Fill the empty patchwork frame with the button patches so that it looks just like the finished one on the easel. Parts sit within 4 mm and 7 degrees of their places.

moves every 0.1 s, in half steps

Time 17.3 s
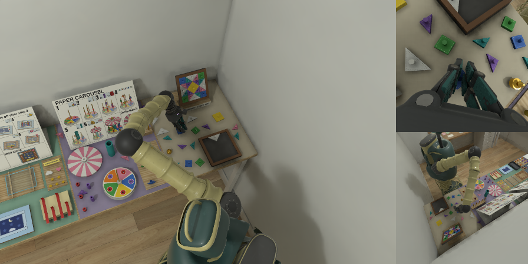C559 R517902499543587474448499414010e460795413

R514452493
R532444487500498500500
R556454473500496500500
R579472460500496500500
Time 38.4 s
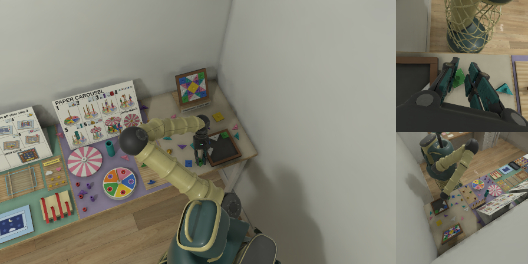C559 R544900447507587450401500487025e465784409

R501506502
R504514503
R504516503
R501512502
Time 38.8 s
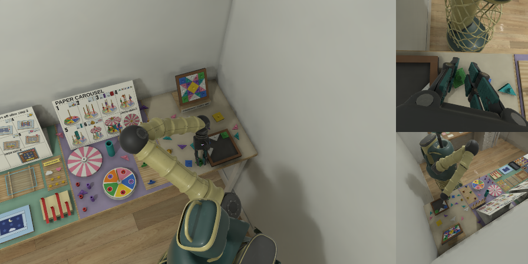C559 R545902448506587450401500487025e465785411

hold
R499502498
R500502500500500500475
hold
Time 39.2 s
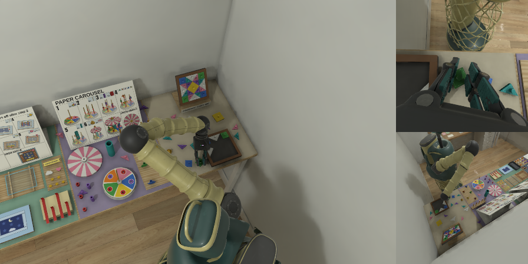C559 R545903448506587450401500487024e465785412

hold
R499500498
hold
hold
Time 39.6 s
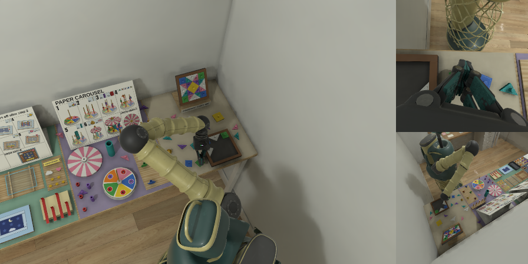C559 R545903448506587451401500487000e465785412

hold
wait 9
R501488497
R502476499500498500519
R502476499500494500500
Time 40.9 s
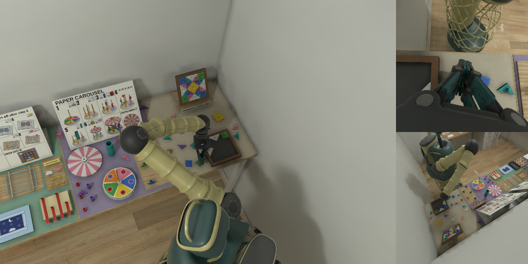C559 R545900448507587451401500485006e466784410

R501486497500490500500
R499498498500492500500
R499506498500496500500
hold
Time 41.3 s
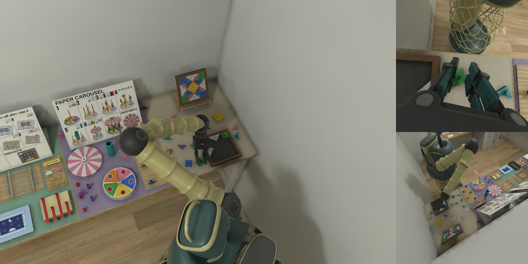C559 R545899448509587451402500481025e465783408

hold
hold
R499508498
R499516498
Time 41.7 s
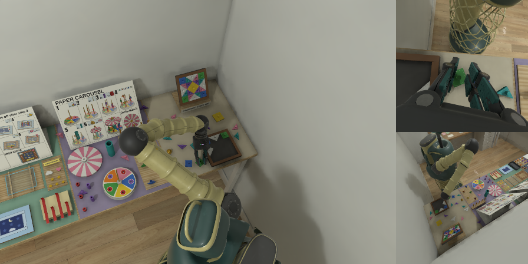C559 R545901448509587451402500481025e465784408

R499516498
R500512500500498500500
hold
R500502500500500500500
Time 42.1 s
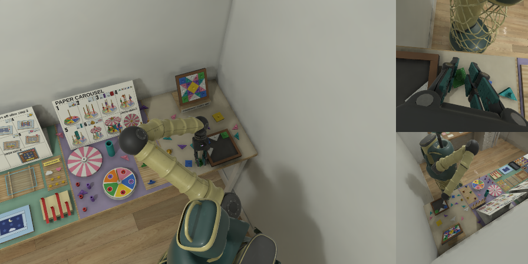C559 R545903448510587451402500480025e465785410

R500500500500500500475
hold
R499502498
hold
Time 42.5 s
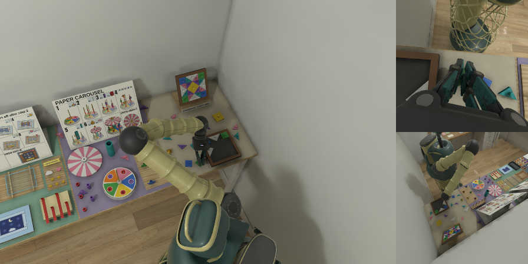C559 R545903448510587451402500480000e465785410

hold
hold
hold
R500492500
R500482500500500500519
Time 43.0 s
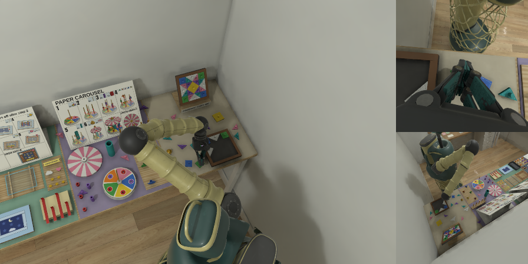C559 R545903448510587451402500480000e465785410

R499476498500502500500
R499478494500504500500
R498492492500504500500
R497504493500504500500
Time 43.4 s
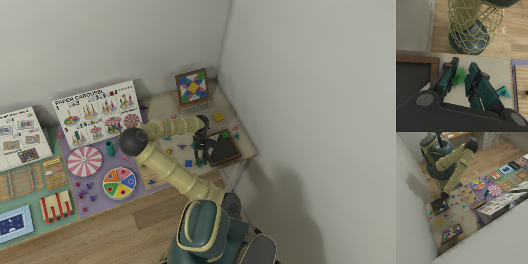C559 R544899447509587451402500482025e465783407

hold
hold
hold
R503508496
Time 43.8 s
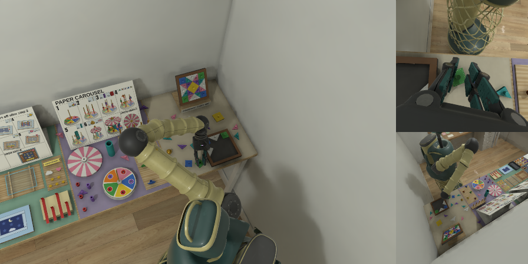C559 R544899446508587451401500483025e465783407

R503516496
R502518499
R500512500
R499506498
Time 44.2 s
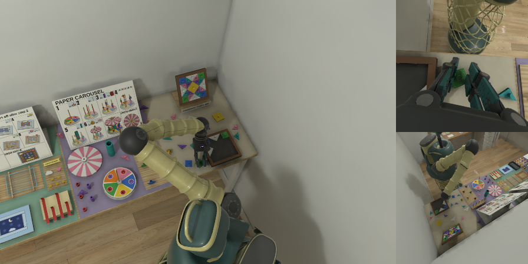C559 R545903446508587451401500483025e465785409

hold
hold
R500500500500500500475
hold
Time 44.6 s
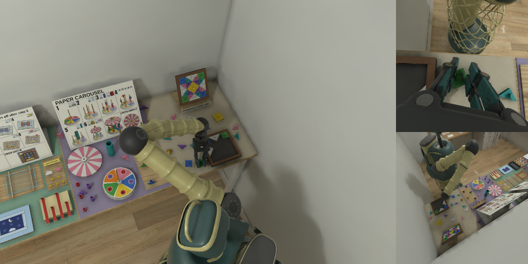C559 R544903446508587451401500483025e465785409

hold
R500500500
hold
hold
R500486500
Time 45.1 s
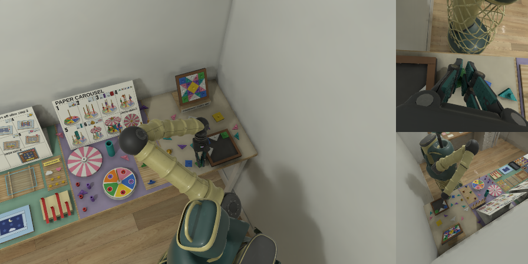C559 R544903446508587451401500483010e465785410

R503472501500502500500e501492488
R518462505500512500500
R534464510500520500500
R544476514498524501500
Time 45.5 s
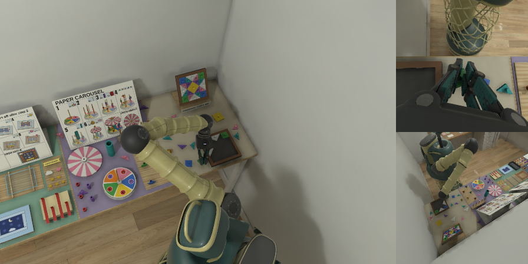C559 R548896447504587451400499491010e468781411

R547488515497524499500
R547494515499524498500
R547498515501524497500
R545504516500522500500
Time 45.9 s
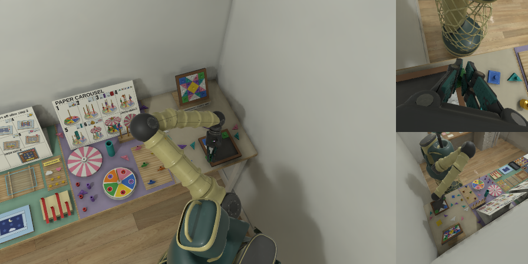C559 R559894451495587450400500510010e476780424

R543506515500520500500
R529510510500514500500
R514512502502508499500
hold
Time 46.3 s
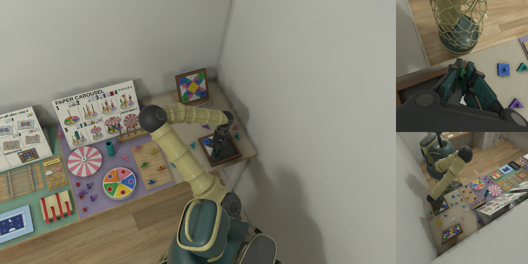C559 R565897453489586451402499521010e482781434

hold
R500500500
hold
hold
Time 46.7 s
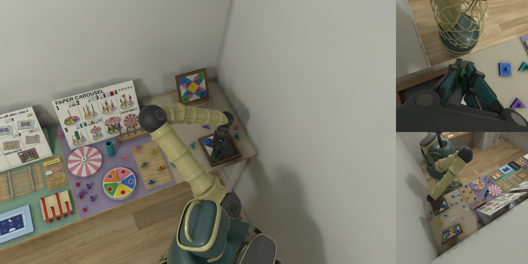C559 R565897453489587451402500521010e482781434

hold
R500502500
R500506500
R500508500500498500500
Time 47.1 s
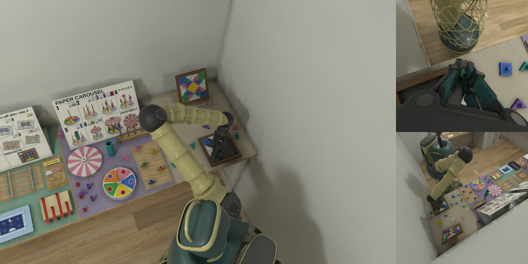C559 R565898453489587451402500521010e482782435

R499506498
R499506498
R500506500
R499508498
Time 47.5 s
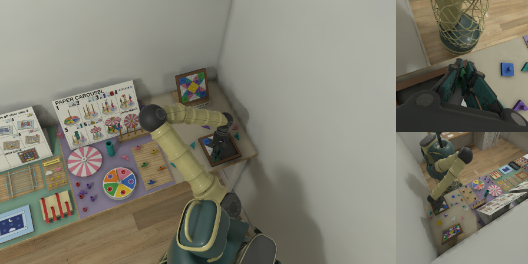C559 R565899453490587451402500520010e482783436

R498508492
R498504492
R498502496
R499502498498500501514
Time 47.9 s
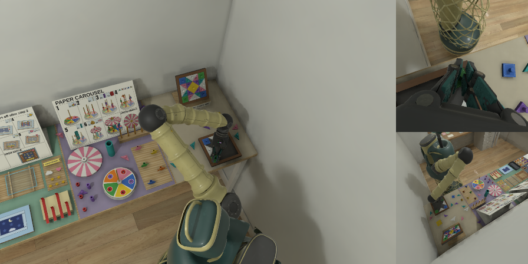C559 R565900452490587452402500521010e482783436

R499502498498500501509
hold
hold
hold
hold
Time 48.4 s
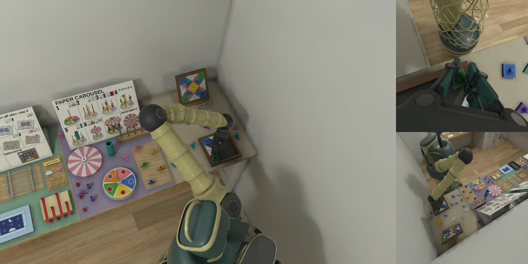C559 R565901452489586451402500521019e482783436

R499484498
R496468500500500500505
R480456509
R463454520500498500500
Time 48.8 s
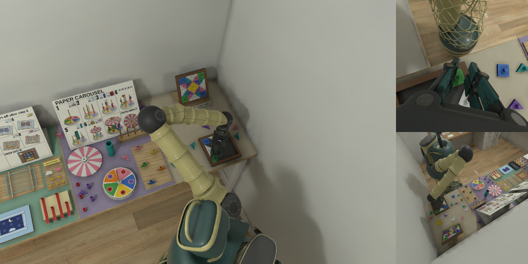C559 R563895453489587451402500521024e480780431

R439466534500496500500
R419482543500494500500
R412494548e459522460
R412498548500496500500
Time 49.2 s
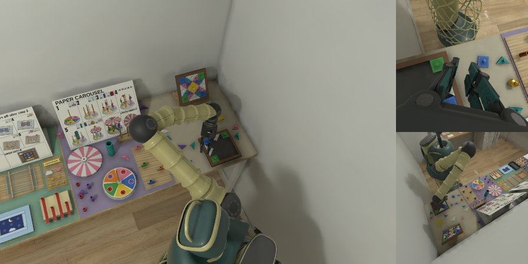C559 R547890462492587451401500517024e472782421

R412502548498496501500
R412502548499496503500
R412502548501496502500
R409502550501494502500
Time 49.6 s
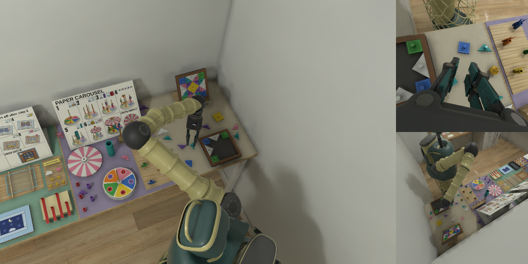C559 R528890472494586450401501513024e467786416

R409500550501494502500e479522488
R411500551501496502500e482522495
R413500550501496502500e487520500
R414502552501496502500e489520505
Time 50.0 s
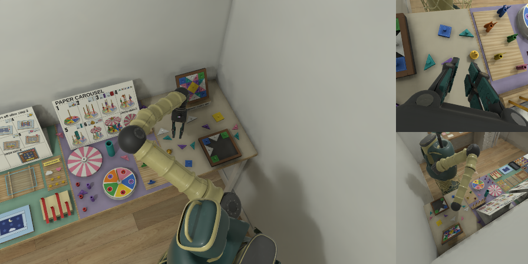C559 R508890484496586450400501508024e462791414

R413506550501496502500e489524510
R416514547e489528514
R437532535501498502500
R462542523501498502500
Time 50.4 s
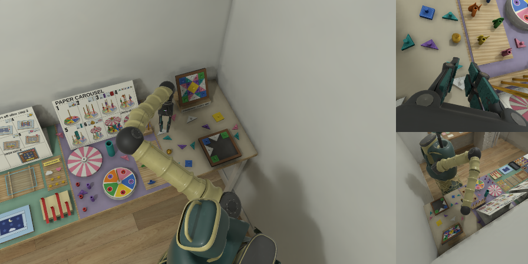C559 R491893493498586450400501505024e460797416

R483540510
R495528504
R500514500
hold
